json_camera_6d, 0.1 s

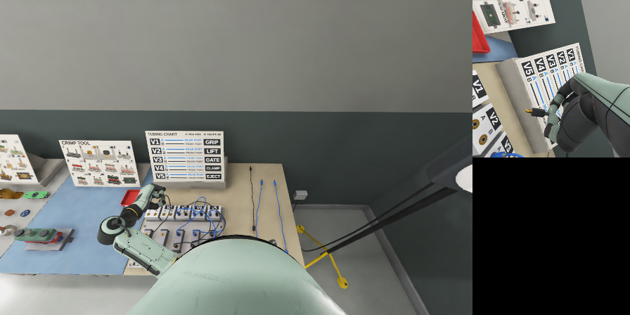R -342 188 777, 50 22 84, -27 -88 39, 0, tips 21 48 127, 26 61 131, 8 55 74, -14 52 66. Base. Head 0 49. Camera 903, 0 -66 -75
{"arm": {"position": [-0.342, 0.188, 0.777], "rotation": [-0.822, 0.422, 0.383, -0.271, -0.880, 0.390], "gripper": 0.000, "thumb": [0.021, 0.048, 0.127], "index": [0.026, 0.061, 0.131], "middle": [0.008, 0.055, 0.074], "ring": [-0.014, 0.052, 0.066]}, "base": [0.000, 0.000, 0.000], "head": [0.001, 0.851]}

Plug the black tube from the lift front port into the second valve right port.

{"arm": {"position": [-0.342, 0.198, 0.777], "rotation": [-0.733, 0.539, 0.415, -0.376, -0.830, 0.412], "gripper": 0.000, "thumb": [0.024, 0.058, 0.123], "index": [0.027, 0.050, 0.123], "middle": [0.008, 0.055, 0.075], "ring": [-0.014, 0.052, 0.067]}, "base": [0.000, 0.000, 0.000], "head": [0.002, 0.852]}
